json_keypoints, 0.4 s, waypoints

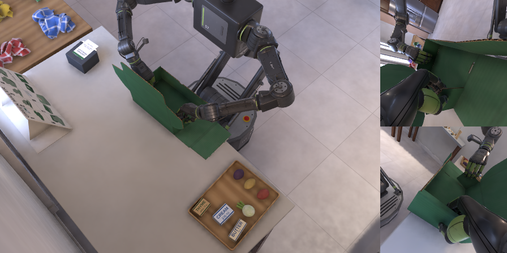R 432 -111 824, 1 1 -100, -4 100 1, 3, tips 16 41 120, 22 58 123, 4 59 123, -12 60 120, -27 62 109. L 462 187 852, 40 -12 -91, 28 96 -1, 0, tips 16 -45 121, 21 -56 124, 4 -55 123, -12 -53 122, -28 -55 109. Base. Camera 1149 892 2506, -36 -35 -87, -72 70 1
{"right": {"points": [431.0, -112.3, 944.2, 432.5, -122.9, 824.1, 431.6, -100.1, 824.2], "thumb": [15.6, 40.9, 120.3], "index": [21.7, 58.5, 123.1], "middle": [3.8, 59.0, 123.2], "ring": [-12.5, 59.6, 120.4], "little": [-27.4, 61.5, 109.1]}, "left": {"points": [413.7, 201.3, 960.5, 464.5, 196.4, 851.5, 459.0, 177.2, 851.6], "thumb": [15.9, -44.6, 120.7], "index": [21.1, -56.5, 124.3], "middle": [3.5, -55.0, 123.3], "ring": [-12.4, -52.8, 121.6], "little": [-27.9, -54.8, 109.1]}, "base": [0.0, 0.0, 0.000]}

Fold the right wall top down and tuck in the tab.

{"right": {"points": [429.2, -110.4, 932.5, 429.6, -120.6, 812.6, 428.7, -100.7, 812.5], "thumb": [21.1, 72.6, 102.3], "index": [20.4, 43.2, 117.0], "middle": [4.3, 50.7, 120.0], "ring": [-12.3, 56.7, 119.4], "little": [-27.0, 61.6, 109.1]}, "left": {"points": [409.4, 202.4, 937.1, 460.1, 197.7, 827.9, 454.5, 178.5, 828.0], "thumb": [20.4, -76.1, 101.1], "index": [19.1, -34.5, 114.3], "middle": [4.4, -46.5, 118.7], "ring": [-11.7, -47.8, 119.2], "little": [-27.8, -55.2, 109.1]}, "base": [-0.1, -0.1, 0.000]}
